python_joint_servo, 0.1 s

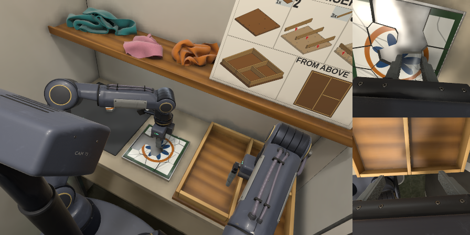R joints 1 -14 -2 86 -21 105 -9, 279 -362 173, 0 0 -100, 0 -100 0, 110. L joints -13 37 40 83 -35 86 153, 419 -15 32, 0 0 -100, 100 7 0, 37. Torso joints 305. Base. Camera -87 -225 717, 68 21 -70, 41 -91 12
right.servo_j([0.021, -0.238, -0.039, 1.507, -0.372, 1.833, -0.163])
right.gripper.move(0.110)
left.servo_j([-0.229, 0.640, 0.702, 1.451, -0.619, 1.503, 2.668])
left.gripper.move(0.037)
torso.move(0.305)
base.move(0.000, 0.000, 0.000)

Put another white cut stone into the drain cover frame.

left.servo_j([-0.232, 0.641, 0.701, 1.449, -0.621, 1.506, 2.670])
left.gripper.move(0.052)
